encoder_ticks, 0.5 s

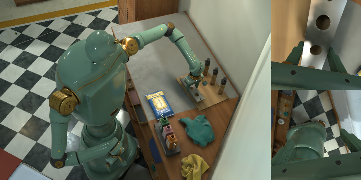R joints 19 36 -53 117 70 -115 96, 301 -169 764, 0 0 -100, 0 -100 0, 110. L joints 54 81 -75 96 102 -76 12, 376 503 852, 0 0 -100, -42 -91 0, 56. Torso joints 353. Base. Camera 873 -654 2423, -39 46 -79, 77 63 -2
2262,2458,1443,3381,2840,738,3141,110,2666,2974,1197,3141,3211,1182,2186,56,353,0,0,2048

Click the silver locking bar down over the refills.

2262,2458,1443,3381,2840,738,3141,110,2699,3032,1227,3288,3241,1094,2306,46,353,0,0,2048
